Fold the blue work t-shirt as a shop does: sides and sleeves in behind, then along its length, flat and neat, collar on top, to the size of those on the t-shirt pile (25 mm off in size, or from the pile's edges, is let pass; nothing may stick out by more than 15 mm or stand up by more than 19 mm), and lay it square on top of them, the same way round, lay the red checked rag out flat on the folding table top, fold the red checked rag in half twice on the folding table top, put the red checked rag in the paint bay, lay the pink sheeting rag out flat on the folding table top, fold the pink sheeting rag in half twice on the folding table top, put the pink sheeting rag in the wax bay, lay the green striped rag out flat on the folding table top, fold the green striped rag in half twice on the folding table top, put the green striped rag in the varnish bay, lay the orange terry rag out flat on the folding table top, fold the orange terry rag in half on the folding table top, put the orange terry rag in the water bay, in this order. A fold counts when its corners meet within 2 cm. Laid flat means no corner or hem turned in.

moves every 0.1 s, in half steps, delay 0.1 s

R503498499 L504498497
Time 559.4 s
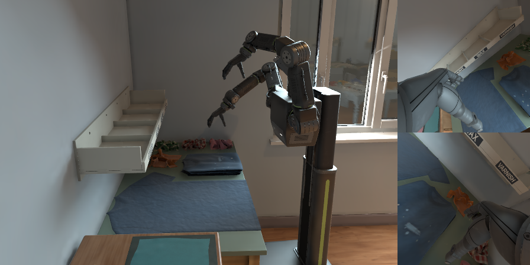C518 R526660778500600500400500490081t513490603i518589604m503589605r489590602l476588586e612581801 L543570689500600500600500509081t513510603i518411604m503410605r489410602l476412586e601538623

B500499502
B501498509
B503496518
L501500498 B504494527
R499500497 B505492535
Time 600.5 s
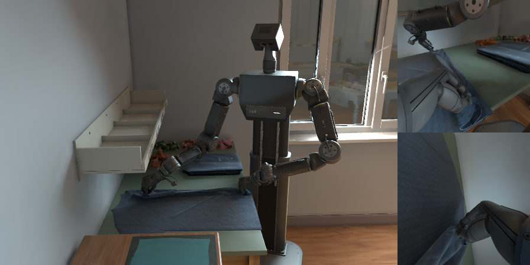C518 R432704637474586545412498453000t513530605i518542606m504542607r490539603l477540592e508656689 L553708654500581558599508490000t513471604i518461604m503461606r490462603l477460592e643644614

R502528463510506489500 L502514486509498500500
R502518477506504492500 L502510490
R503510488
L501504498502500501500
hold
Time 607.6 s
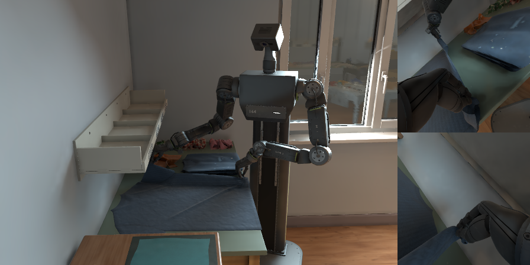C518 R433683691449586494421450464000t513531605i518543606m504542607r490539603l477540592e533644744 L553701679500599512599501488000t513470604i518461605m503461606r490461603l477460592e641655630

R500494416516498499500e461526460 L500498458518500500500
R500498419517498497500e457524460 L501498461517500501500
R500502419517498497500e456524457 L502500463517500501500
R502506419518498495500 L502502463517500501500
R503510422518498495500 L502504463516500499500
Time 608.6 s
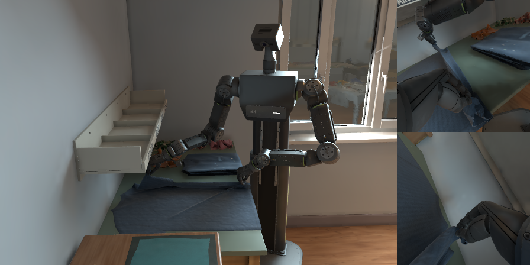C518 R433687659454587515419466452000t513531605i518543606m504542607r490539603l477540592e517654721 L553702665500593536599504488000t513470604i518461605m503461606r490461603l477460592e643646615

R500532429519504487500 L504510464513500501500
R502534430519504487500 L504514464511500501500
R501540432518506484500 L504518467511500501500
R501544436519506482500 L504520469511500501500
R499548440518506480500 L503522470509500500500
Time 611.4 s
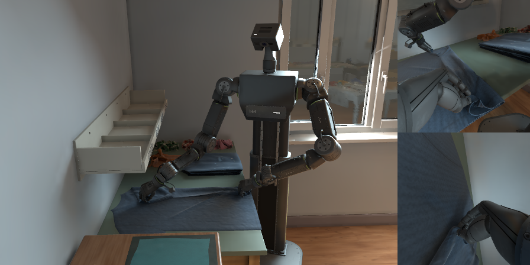C518 R433708632481587545411504455015t512526604i517554606m503553605r489557603l475557593e505654682 L553710651500586550599507489014t513474604i519448606m503448605r488444603l475443593e636635603

Rt500493500i500507500m500508500r501505499 Lt500507500i499492499m500492500r502495499
Rm500502500 L503498499i500497500l501498499
Lr500498500
Lt500499500
hold
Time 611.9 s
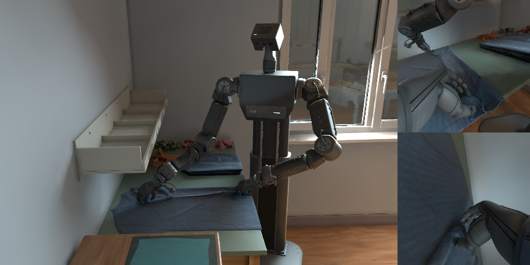C518 R433708631481587545410504456037t512515604i517564606m503564605r490564602l477566592e505654682 L553710650500586550599507489036t513485604i518436606m503436605r489436602l477435591e636635603

hold
hold
hold
R501496503
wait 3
R502496492 L501496494496500500500
R503494479496500500500 L500492485493500501500
R504488462491498500500 L499486469487500500500
R507480452484498501500 L497480454482500500500
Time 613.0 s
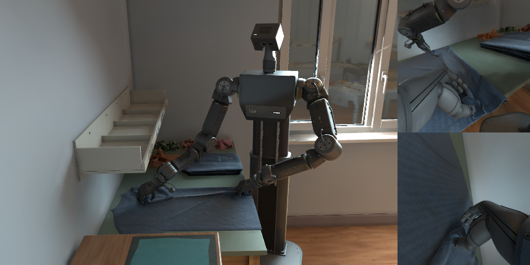C518 R433707628481588543411503455037t512515604i517564606m503564605r490564602l477566592e505653680 L553709647500588547599506489036t513485604i518436606m503436605r489436602l477434591e637634602

R511470452477498502500 L497470441473500501500
R519462458471498502500 L496462434469500501500
R526454468466496502500 L497456435464500501500
R534450474463496503500 L497450439466500502500
R540446481463496503500e530520540 L499448445467498500500
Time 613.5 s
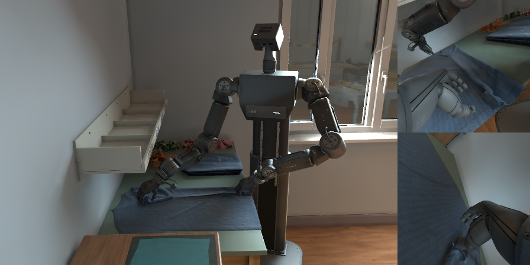C518 R437699618479595522412491454037t512515604i517564606m503564605r490564602l477566592e509655681 L552701633499597526599504488036t513485604i518436606m503436605r489436602l477434591e641630599

R543444487463496503500e531518543 L499448451471498500500
R543446493467496504500e518514551 L500454462476500500500
R538452498470496504500e509508551 L499460473480500500500
R530464501477498502500e504504544 L499468484485500500500
R523474502484498501500 L500476491489500499500
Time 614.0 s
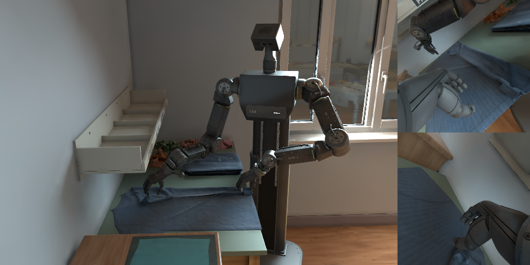C518 R445690616477597500413480455037t512515604i517564606m503564605r490564602l477566592e513658691 L552692625500599510599501488036t513485604i518436606m503436605r489436602l477434591e644627597

R514484502
hold
R504498502498500499500 L503498499
R504498502
hold
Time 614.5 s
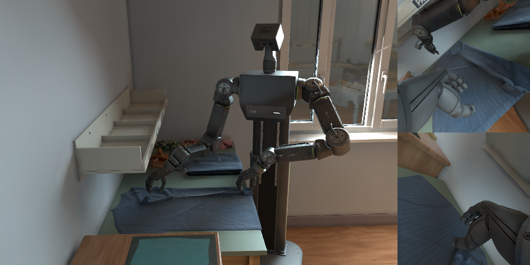C518 R446688616477597498413478455037t512515604i517564606m503564605r490564602l477566592e513658694 L552691624500600509599501488036t513485604i518436606m503436605r489436602l477434591e644626597

hold
B503501501
B512504505
B525509510
L501500494500500500500 B537514515
R502502490 L502502492 B545517518
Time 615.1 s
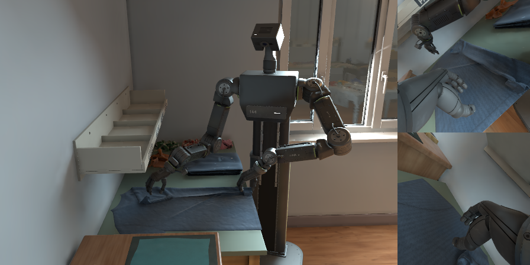C518 R448688607477597497414478454037t512515604i517564606m503564605r490564602l477566592e514658681 L553691618500600508599501490036t513485604i518436606m503436605r489436602l477434591e647626588

B549519520
L502500501 B550519520
B547517519
B539514516
B529511512
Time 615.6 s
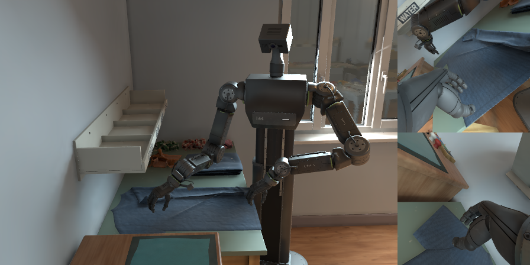C518 R455688569477597496418479448037t512515604i517564606m503564605r490564602l477566592e516658650 L560691587499600508600501497036t513485604i518436606m503436605r489436602l477434591e655626566

B516506507
hold
hold
hold
hold
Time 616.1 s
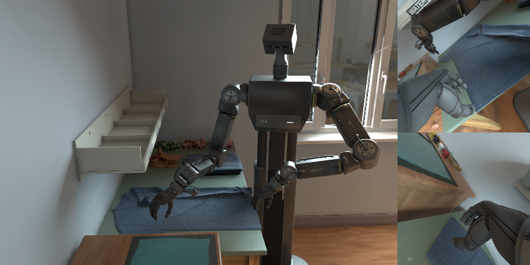C518 R458688562477597495419478446037t512515604i517564606m503564605r490564602l477566592e516658645 L562691581499600508600501498036t513485604i518436606m503436605r489436602l477434591e656626563

hold
hold
hold
hold
R496500500t500503500i500496500m500497500r500497500l500497500 L499500502t500497500i500504500m500503500r500503500l500504500
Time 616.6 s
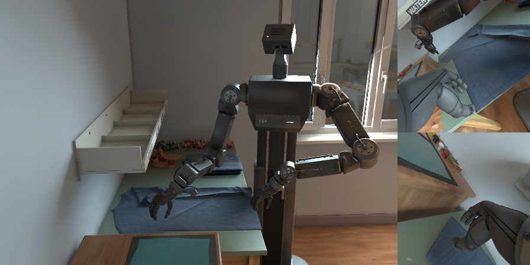C518 R458688561477597495419478446037t512515604i517564606m503564605r490564602l477566592e516658645 L562691580499600508600501498036t513485604i518436606m503436605r489436602l477434591e656626563

R488504497499502497500t501505500m500499500r500496500l500496500 L498502499498500499500t500496500i500503500m500501500r500504500
R476510491498504495500t501516497i500491498m500496499r500496500 L495504496496502500500t501485497i499509498m500504499
R466514488498504490500t500502500i500497500m500499500 L491508496494502499500t500499500i500502500m500501500
R454520485499506488500t501511497i500493498m500495499 L489514495492502498500t501490498i500507499m500504499
R448526484498506486500t499494502i500503501m500499501 L487520494492502498500t499506502i500498501m500501501
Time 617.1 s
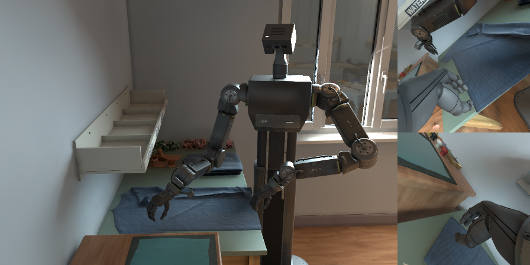C518 R452691559482598495416482448022t513524603i517557605m504560605r490560602l477562592e513657641 L561692579500600505600500497023t513477603i518443605m503440605r489439602l477438591e654627563

R444532483500506487500t500495501 L486526493491502500500t499504501
R445536481500506487500 L486530491493502501500t499506501m500499500
R448540480501504487500 L487536490494502499500i500498500
R450542479501504487500t500499500 L489540490
R455544479501502487500 L490546493496500500500
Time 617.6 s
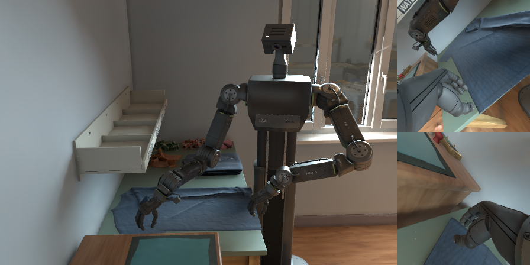C518 R441699554492600496413491451028t513519604i517560606m503560606r490560602l477562592e506652631 L557699577501600501600499496028t512481604i518441605m503440605r489440602l477438591e650630564

R461544480503502488500 L490550493
R468544483505500489500 L492550494497498501500
R475542486504500491500 L495546496
R483534490 L496538498500498500500
R490524493502500496500 L498528499500498500500
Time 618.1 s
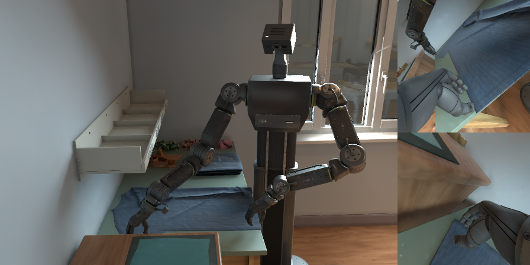C518 R435708551499600499412499452028t513519604i517560606m503560606r490560602l477562592e499644620 L556708576501600500600499497028t512481604i518440605m503440605r489440602l477438591e646634567

R495512497
L501506503
hold
hold
R504498502
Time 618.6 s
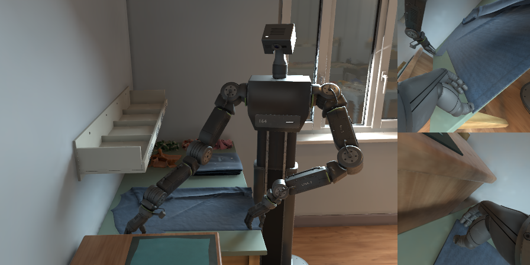C518 R434711550500600500413500452028t513519604i517560606m503560606r490560602l477562592e498642617 L555711576501600500600499497028t512481604i518440605m503440605r489440602l477438591e646635568

hold
L502500501
R502500501 L502502501
R502502501 L502504501
R502504501 L502504501
R503504504 L502504501
R503504504 L504504502
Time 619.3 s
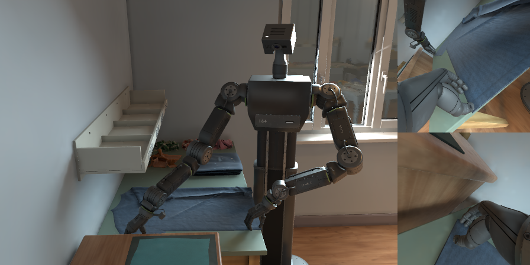C518 R434712550500600500413500452028t513519604i517560606m503560606r490560602l477562592e498642617 L555712576501600500600499497028t512481604i518440605m503440605r489440602l477438591e645635568

R504504502 L504504502
R502504501 L504506502
R502504501 L502506501
R502504501 L501506503
hold
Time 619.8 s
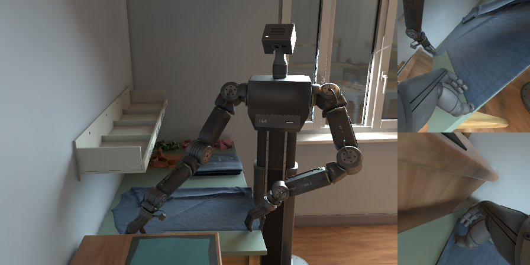C518 R434713550500600500413500452028t513519604i517559606m503559606r490560602l477562592e498641616 L555713576500600500600500497028t512481604i518441605m503440605r489440602l477438591e645635568

Rm500500499
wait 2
R503504504t500505500i501494500m500496500r500495500l500495500 L500504500t500495500i500504500m500504500r500505500l500505500
R505504504 L496504500
R508502506i500494500r500495500l500495500 L491504500i500505500m500504500r500505500l500505500
R508504506t500505500i500493499m500496500r500495500l500495500 L488504501t500495500i500505500m500504500r500506500l500505500
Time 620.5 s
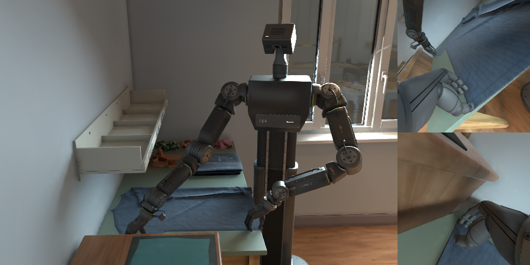C518 R434713550500600499413499452021t512522604i518555606m504556605r490556602l477558592e498641616 L555713576500600500600500497023t512479604i517443605m503443605r489444602l477443592e644636568

R508504506i500494499m500496500r500495500l500495500 L488504503i500505500m500504500r500505500l500505500
R508504506t500503500i500494500m500496500r500495500l500495500 L486504502t500499500i500504500m500504500r500506500l500505500
Rt500504500i500496500m500496500r500495500l500495500 L488504501i500504500m500504500r500506500l500505500
Rt500504500i500496500m500496500r500495500l500495500 L493502501t501498499i500504500m500504500r500506500l500505500
R505504504t500504500i500494500m500496500r500495500l500495500 Li500504500m500504500r500506500l500505500
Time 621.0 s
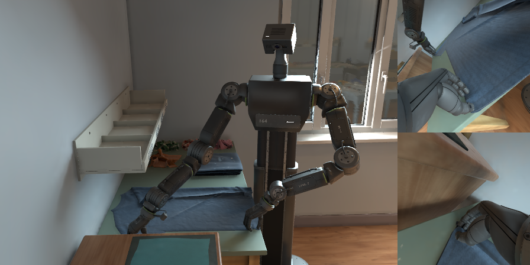C518 R435713551500600499413500452008t513528604i518547605m504550605r490548602l477550592e499642617 L552713576501600500600499497020t512483605i517451605m503450605r489453603l477451592e642636568

Rt500505500m500496500r500495500l500495500 Li500504500m500504500r500506500l500505500
Rt500505500i500494499m500496500r500495500l500495500 Li500505500m500504500r500506500l500505500
Rt500506500i500493498m500496500r500495500l500495500 L500504500i500505500m500505500r500506499l500505500
Rt500507499m500495500r500495500l500495500 Li500505499m500505500l501505500
Rt500502499m500495500r500496500 Li500505499m500505500
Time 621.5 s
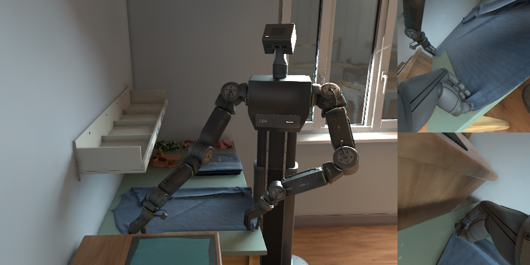C518 R435713551500600499412500452001t513531605i519543606m504545605r490541602l477543592e499643618 L552713576500600500600500497011t513479604i517456606m503456605r489461602l476457592e642636568

Ri499498499m500495500 Li500505499m500505500
R502504501t500503499i499496499 Lm500504500l500501500
Rt501518494i498490496m500497498 Lt501484497i499505498m500503498
Rt504530487i497484493m501495496 Lt502471490i499511495m501505496
Rt505539479i497479489m501492494 Lt504463483i498516491m501507494
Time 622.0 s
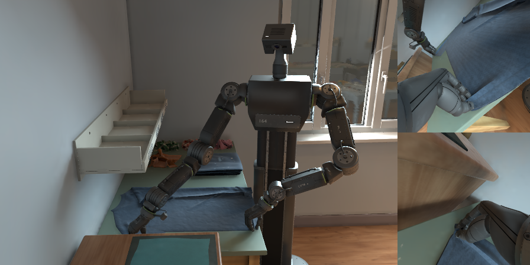C518 R435713551500600499413500452000t512530605i518541605m503541605r490538602l477540592e499643617 L552713576501600500600499497001t513475604i517461604m503461605r489462602l477460592e641636568

Lm501509495
Li499517490
Ri497480489 Lt504467483i498518490m501510495
L501502503
R503502504 Lt504467483
R503496504499500502500 L501498503t504466483m501511494
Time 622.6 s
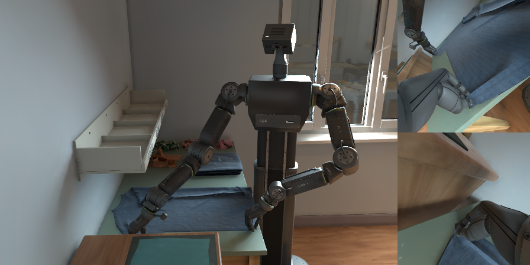C518 R435713551500600500413500452000t513533605i518542605m507542605r490538602l477540592e499643618 L552713576501600500600499497000t513472604i518461605m504461605r489462602l477460592e642636568

R502490505496502505500 L500496504497498501500
R502476510490502511500t505535479 L502488505493498501500i497519489
R504460515486502516500 L503482508490500502500
R505444522480504519500 L505474513487500500500t504466482
R507436532478504523500 L504472515485500500500
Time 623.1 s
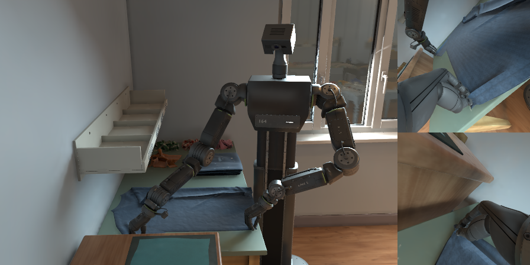C518 R435708552493599493412490453000t513533605i518542605m507543605r490538602l477540592e502648625 L552711576500600495600500498000t513472604i518460605m504460606r489462602l477460592e644637570

R507432543475506526500 L502470519485500500500
R509434551475506526500 L501470521485500500500
R508440559476506524500 L502472523487500500500
R507446565479506521500 L503474526486500502500
R508450568480506519500 L504478529487500500500
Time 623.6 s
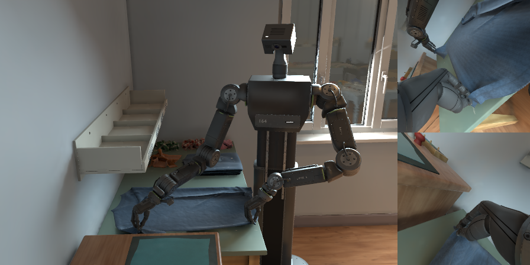C518 R435695562476594477414468460000t513533605i518542605m507543605r490538602l477540592e510656642 L552705580500599485600499498000t513472604i518460605m504460606r489462602l477460592e646639572

R507452570483506518500 L504478529487500500500
R506458571483506518500 L504480530487500500500
R506462573483506517500 L503482532487500500500
R507466576484506515500 L502484534487500500500
R507468580485504513500e527498574 L503486537489500499500
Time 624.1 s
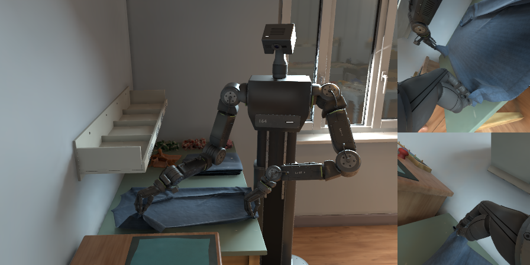C518 R436686576464587467417454468000t513533605i518542605m507543605r490538602l477540592e518658656 L552701586500597475600499498000t513472604i518460605m504461606r489462602l477460592e646642576

R507472580484504510500e519492582 L503490537489500499500
R506476582485504508500e519488577 L503492537489500499500
R507480580488504507500e529490566 L503492537488500501500
R507484580488504507500e536490559 L502492534488500501500
R507488580490504507500 L504494535489500499500
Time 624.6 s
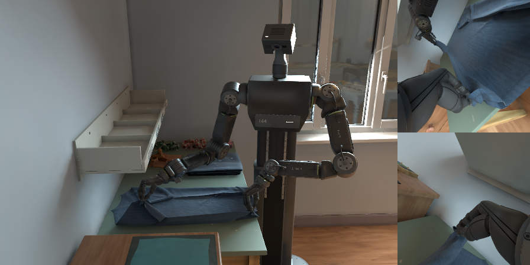C518 R437682592458582460419447475000t513533605i518542605m507543605r490538602l477540592e523656672 L552699593500595468600499498000t513472604i518460605m504461606r489462602l477460592e645646580

R506492582490506507500 L504496535489500499500
R506496582489504504500 L505498537489500499500
R503498583490504502500 L505500537488500501500
R503500583490504502500 L505502537488500501500e488514521
R503502583491504500500 L505502537488500501500
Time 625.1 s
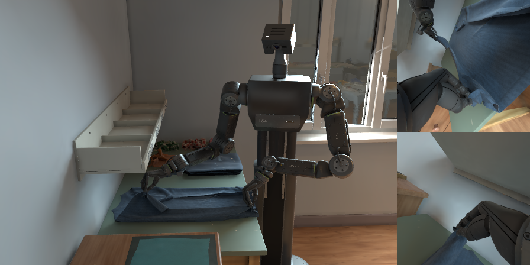C518 R437681609455578456420443482000t513533605i518542605m507543605r490538602l477540592e530653682 L553698600501592461600499498000t513472604i518460605m504461606r489462602l477460592e644649584

R503504583492502498500 L503504537487500499500
R504506581493502497500 L503504537489500499500
R504510581493502497500 L503506537489500499500
R505514580494502495500 L504508535488500501500e497520540
R507520579493502492500 L504512535487500500500e500522548
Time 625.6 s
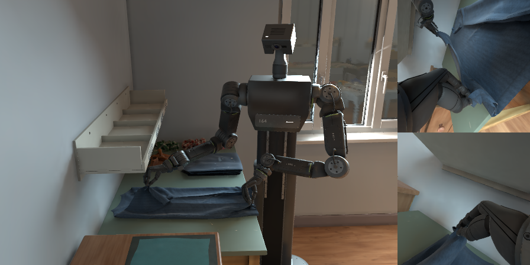C518 R437682624456576452419444486000t512533605i518542605m507543605r490538602l477540592e535648692 L553699606501589454600498499000t513472604i518460605m504461606r489462602l477460592e641652590

R508526577493500492500 L504514535487500500500e502524552
R507532576493500490500 L504518533487500500500e500522551
R505536575494498489500 L503518532487500500500e501520549
R502542572494498484500 L502522529485500500500e500518548
R501548564495496482500 L503524528485500500500e500516551
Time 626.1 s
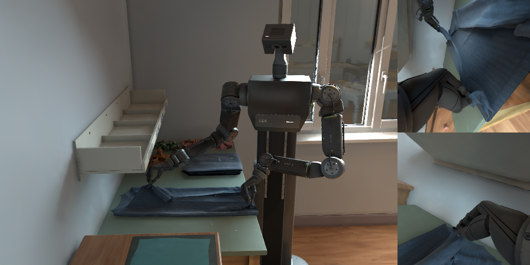C518 R438689641463577448414450488000t512533605i518542605m507543605r490538602l477540592e535641701 L553703614501583445600498499000t513472604i518460605m504461606r489462602l477460592e641657600

R501556554496494480500 L503528526485500500500e503516554
R501560545497492479500 L503530521484500501500e506514558
R502560534497492479500 L503530517484500501500e507512552
R500554524497492479500 L504528511485500500500e506508545
R499544517500494482500 L504522506489500499500e504506535
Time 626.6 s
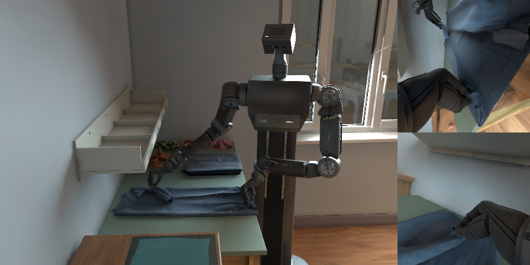C518 R438702650477579444409462485000t512533605i518542605m507543605r490538602l477540592e525636705 L553709618501576436600498500000t514472604i518460605m504461606r489462602l477460592e642660611

R499532511500496487500 L503518504491500500500e504504529
R502520505 Le502502519
R502508501 L502506501
R503502499501500498500
hold
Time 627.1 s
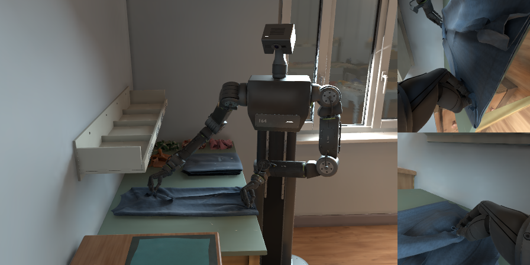C518 R439706651483580443407468483000t512533605i518542605m507543605r490538602l477540592e521635705 L553711618501574433600498500000t514472604i518460605m504461606r489462602l477460592e642660615

hold
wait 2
R502498496
hold
R500500496
hold
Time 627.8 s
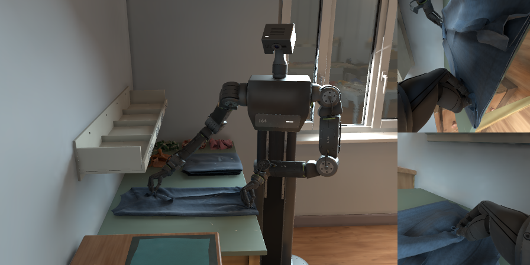C518 R439706651483581444407468483000t512533605i518542605m507543605r490538602l477540592e521635705 L553711618501574433600498500000t514472604i518460605m504461606r489462602l477460592e642660615

hold
R503498499
R503498499
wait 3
Rt505534480 L502500501r500499500
R502500501t503525487i498487493m497495496r499505501l498504501 L503500504502502501500t502474489i498512494m500504497r500494501l498495501e507502512
R501502503t501503497i499504499m497508499r499514501l498514501 L505500504t500494497i500494500m499489500r499484502l498485501e511502518
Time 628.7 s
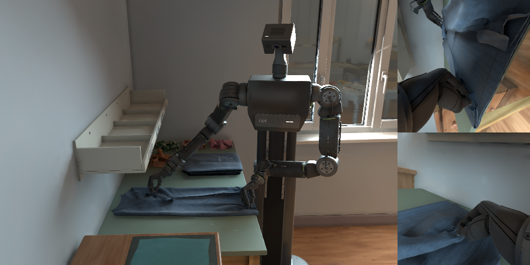C518 R438706651483581443407468483000t512533605i518542605m507543605r490538602l477540592e521635705 L553711618501574433600498500000t514472604i518460605m504461606r489462602l477460592e643660615

R501502503497498501500t500485500i499516501m498517501r499520500l499520501 L505500504t499510500i500481501m500481500r500478501l499478501e512502521
R501502503t501481500i500518500m499519500r500518500l501519499 L505498504t499514501i500478500m501480500r500484500l501480499e508502517
R501502503t501480500i500519499r501509499 L505498504t499517501i499480499m501485499r501493499l502488499
R501500503t500491500i500509499m499506500r501507499l501506499 Lt500508501i499491500m500493500r501494499
Rt500498500i500503499 Lt500502500i500498500
